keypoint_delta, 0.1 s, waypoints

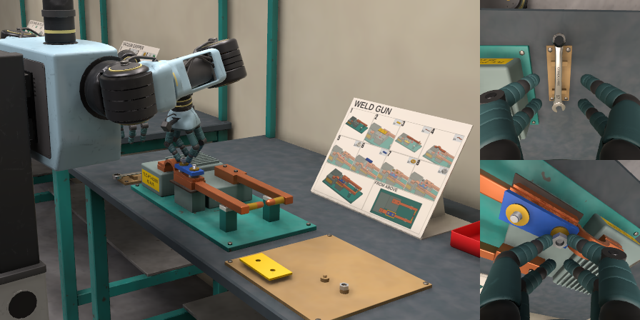R -139 478 1726, 8 98 15, -89 0 45, 14, tips 18 -15 131, 19 15 131, -19 13 130, -19 -13 130. L -319 481 1946, 1 100 4, -54 -3 84, 49, tips 19 33 131, 19 -32 131, -19 -32 131, -19 33 131. Base. Camera 611, 0 27 96, 100 -1 0

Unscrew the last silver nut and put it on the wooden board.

R503500499454500525478500479t500508498i500487496m500490496r500510497 L500500500503500496498500504t500500500i500500500m500500500r500500500 B501500500
